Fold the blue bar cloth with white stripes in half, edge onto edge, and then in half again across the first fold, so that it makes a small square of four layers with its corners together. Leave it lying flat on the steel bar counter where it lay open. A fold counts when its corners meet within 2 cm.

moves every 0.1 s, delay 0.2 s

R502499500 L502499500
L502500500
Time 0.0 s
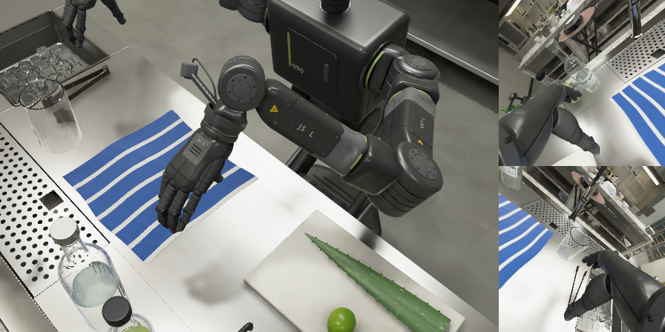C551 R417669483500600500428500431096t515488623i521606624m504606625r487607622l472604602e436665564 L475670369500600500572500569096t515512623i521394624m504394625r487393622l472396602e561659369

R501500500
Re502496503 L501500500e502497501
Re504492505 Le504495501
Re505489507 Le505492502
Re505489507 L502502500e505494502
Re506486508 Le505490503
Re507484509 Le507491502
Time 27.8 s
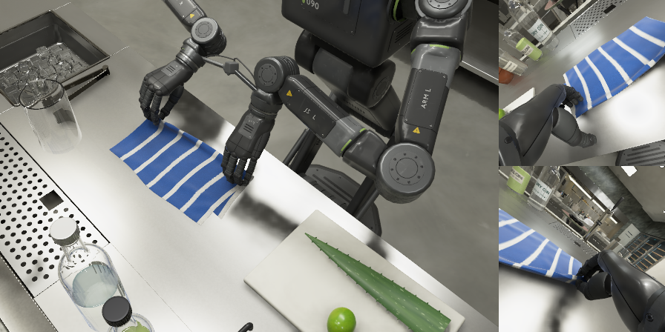C551 R447710454468590470435456438000t516544622i521557625m504556625r487553622l472555609e439661551 L497711422505599512562488578075t515498625i521408626m504408625r488408622l472408608e568674383

L507500507
L506499506
L504499504
hold
hold
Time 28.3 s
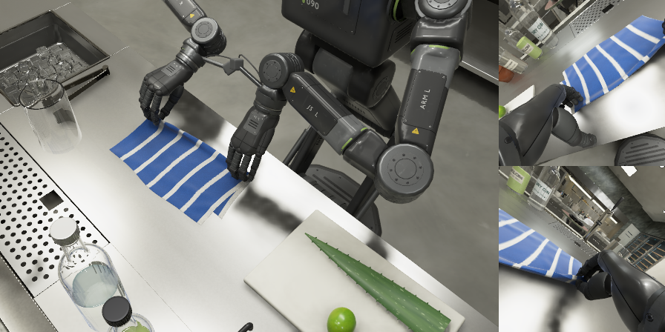C551 R447710454468590470435456438000t516544622i521557625m504556625r487553622l472555609e439661551 L499711425505599512562488578075t515498625i521408626m504408625r488408622l472408608e568675384

hold
L495491494501501499500
L487484487502502499500
L474482477502503499500
L464486470502503499500
L458491464502503498500e485483498
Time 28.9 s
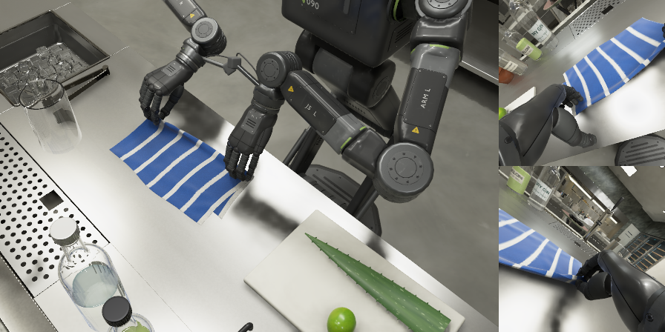C551 R447710454468590470435456438000t516544622i521557625m504556625r487553622l472555609e439661551 L497709423506599513562486577075t515498625i521408626m504408625r488408622l472408608e567673383

L458496464502503498500e484485500
L462502467502503499500e485490502
L469508473502503499500e487496504
L480511482
L489511489501502500500
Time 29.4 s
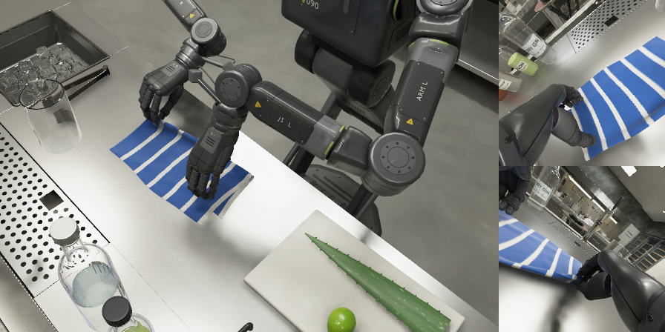C551 R447710454468590470435456438000t516544622i521557625m504556625r487553622l472555609e439661551 L478705408510598516566481573075t515498625i521408626m504408625r488408622l472408608e560666383

L496507496
hold
hold
hold
L502501500
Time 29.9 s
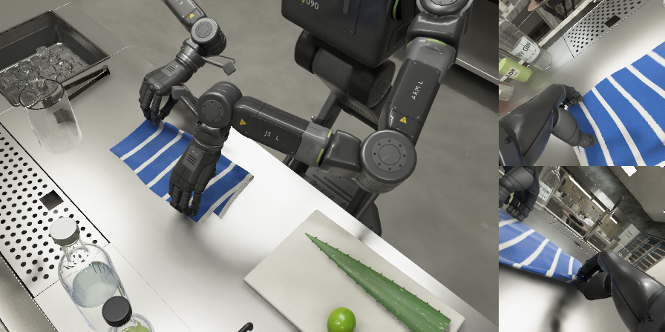C551 R447710454468590470435456438000t516544622i521557625m504556625r487553622l472555609e439661551 L472710403512598518568479570075t515498625i521408626m504408625r488408622l472408608e558667384

L502504500
L502505500
hold
L502502501
hold
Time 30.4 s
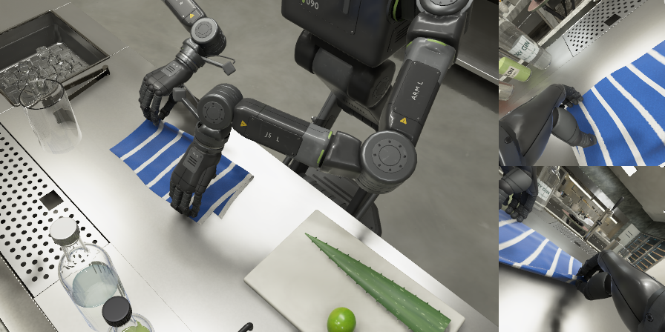C551 R447710454468590470435456438000t516544622i521557625m504556625r487553622l472555609e439661551 L472711403511598517568480571075t515498625i521408626m504409625r488408622l472408608e558667384

L503501501500499499500
L505501502501498499500m500499501
L507501504501497499500
L510501505501496500500
L511500505500495500500
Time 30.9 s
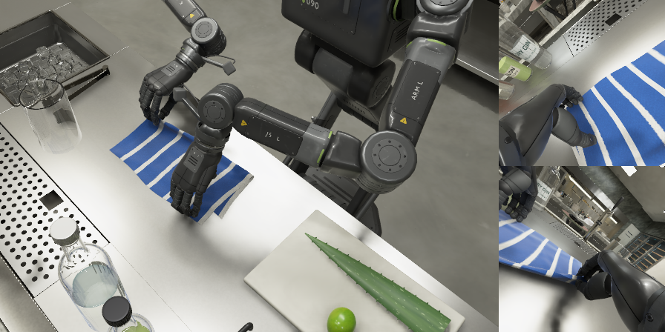C551 R447710454468590470435456438000t516544622i521557625m504556625r487553622l472555609e439661551 L472711403511598517567480571075t515498625i521408626m504409625r488408622l472408608e558668384

L512500505501494499500
L511500506501494499500
L511500506501494499500
L509500505
L506500502500498500500
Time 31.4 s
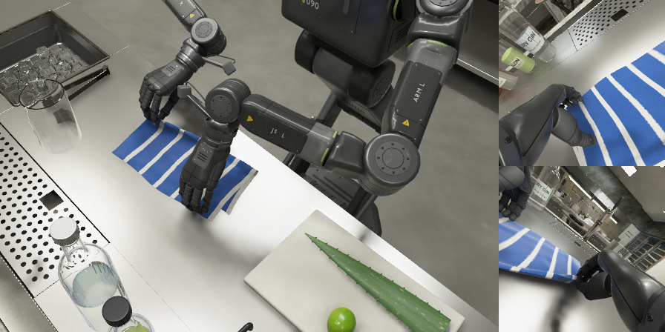C551 R447710454468590470435456438000t516544622i521557625m504556625r487553622l472555609e439661551 L477711406509598518560480577075t515498625i521408626m504408625r488408622l472408608e560669384

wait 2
L501500500
hold
L502498500500501499500
L502497500500504500500m500499500
L504495498498513501500
